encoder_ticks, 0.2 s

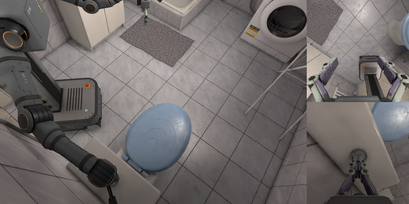R joints 37 64 47 46 -102 -142, 406 -704 816, -2 0 -100, 98 22 -2, 0. L joints 56 0 59 0 -115 0, 641 215 829, 0 0 -100, 0 -100 0, 106. Torso joints 565. Camera 523 -778 1646, 11 44 -89, 99 -13 6
2469,2778,2584,2575,882,437,0,2689,2048,2721,2049,734,2048,106,565

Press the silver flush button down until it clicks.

2527,2787,2597,2547,824,432,40,2689,2049,2721,2049,735,2048,106,565
